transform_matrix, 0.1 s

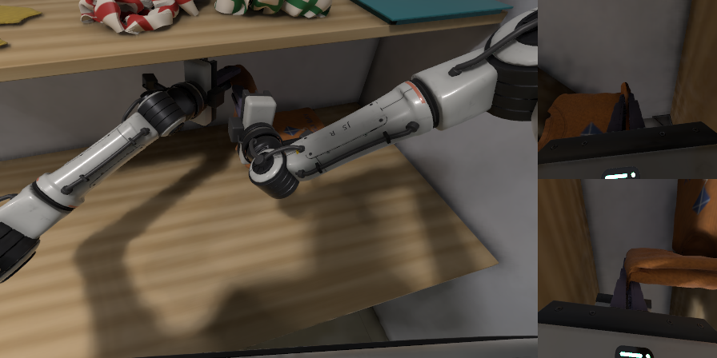R 613 40 1013, 97 25 -7, -11 18 -98, 6. L 723 55 1002, 89 -43 -18, 11 -18 98, 7. Base. Head -3 52. Camera 145 -4 1294, 62 -3 -78, -5 -100 0
right matrix: 0.231 -0.112 0.967 0.613 -0.952 0.179 0.248 0.040 -0.201 -0.977 -0.065 1.013; gripper: 0.006
left matrix: 0.448 0.114 0.887 0.723 0.887 -0.177 -0.426 0.055 0.108 0.978 -0.181 1.002; gripper: 0.007
base: 0.000 0.000 0.000
head: -0.052 0.901

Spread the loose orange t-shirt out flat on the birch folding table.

right matrix: 0.228 -0.119 0.966 0.617 -0.950 0.192 0.248 0.027 -0.215 -0.974 -0.069 1.013
left matrix: 0.448 0.119 0.886 0.727 0.886 -0.193 -0.422 0.042 0.121 0.974 -0.192 1.002; gripper: 0.006
